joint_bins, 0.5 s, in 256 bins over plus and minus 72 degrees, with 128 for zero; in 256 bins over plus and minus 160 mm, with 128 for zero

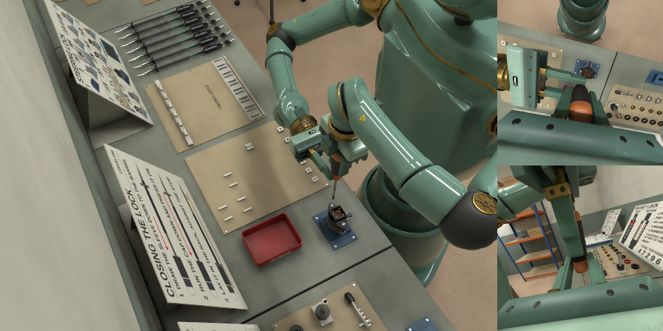R joints 52 39 -68 118 -58 24 -77, 385 53 1024, 1 100 1, 100 -1 -1, 27. L joints 112 25 -89 115 141 -110 -55, 385 59 1056, -1 0 -100, 1 100 0, 29. Torso joints 304. Base. Camera 793 515 1919, -22 -52 -82, -89 45 -5

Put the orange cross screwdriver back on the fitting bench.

128 128 128 128 128 127 129 39 128 128 128 129 127 128 128 148 128 128 128 128
